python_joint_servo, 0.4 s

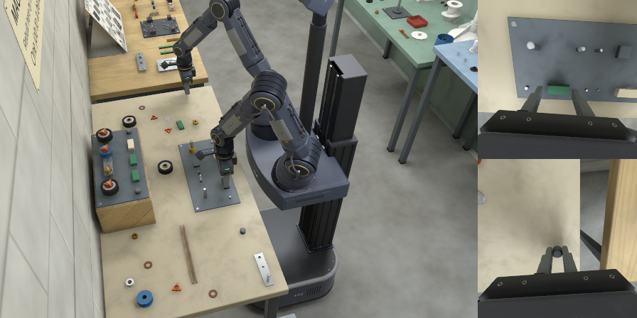R joints 26 24 -24 102 -6 41 -42, 339 -505 33, 1 0 -100, 0 -100 0, 19. L joints -32 30 -4 130 -30 33 53, 306 75 45, 1 0 -100, -4 -100 0, 58. Torso joints 530. Camera 551 1184 1304, -18 -68 -71, -97 26 0
right.servo_j([0.446, 0.418, -0.421, 1.778, -0.103, 0.715, -0.741])
right.gripper.move(0.019)
left.servo_j([-0.557, 0.518, -0.061, 2.267, -0.523, 0.582, 0.932])
left.gripper.move(0.058)
torso.move(0.530)

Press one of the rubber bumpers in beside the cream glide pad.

right.servo_j([0.183, 0.269, -0.485, 2.095, -0.269, 0.607, -0.431])
right.gripper.move(0.000)
left.servo_j([-0.338, 0.386, 0.000, 2.136, -0.524, 0.708, 0.431])
left.gripper.move(0.044)
